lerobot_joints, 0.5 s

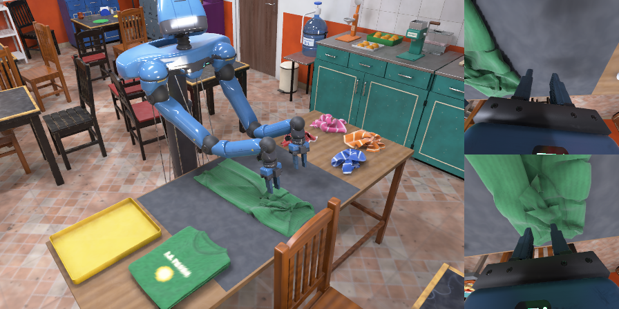R joints -20 49 64 -4 -101 18, 696 -11 929, 21 0 -98, -1 100 0, 36. L joints 5 32 91 7 -109 -22, 646 237 914, 26 -10 -96, 35 94 0, 36. Torso joints 607. Base. Camera 1562 -952 1981, -65 52 -56, 65 76 -3
{"right_j1.pos": -19.8, "right_j2.pos": 48.7, "right_j3.pos": 64.0, "right_j4.pos": -4.2, "right_j5.pos": -101.2, "right_j6.pos": 18.0, "right_grip.pos": 38, "left_j1.pos": 4.8, "left_j2.pos": 32.2, "left_j3.pos": 91.4, "left_j4.pos": 7.3, "left_j5.pos": -108.8, "left_j6.pos": -21.7, "left_grip.pos": 38, "t1.pos": 606.9, "forward.pos": 0.0, "left.pos": 0.0, "turn_left.pos": 0.0}

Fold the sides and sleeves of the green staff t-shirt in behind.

{"right_j1.pos": -17.2, "right_j2.pos": 45.9, "right_j3.pos": 65.8, "right_j4.pos": 0.7, "right_j5.pos": -98.7, "right_j6.pos": -1.7, "right_grip.pos": 38, "left_j1.pos": 4.8, "left_j2.pos": 32.2, "left_j3.pos": 91.4, "left_j4.pos": 7.3, "left_j5.pos": -108.8, "left_j6.pos": -21.7, "left_grip.pos": 38, "t1.pos": 606.9, "forward.pos": 0.0, "left.pos": 0.1, "turn_left.pos": 0.0}
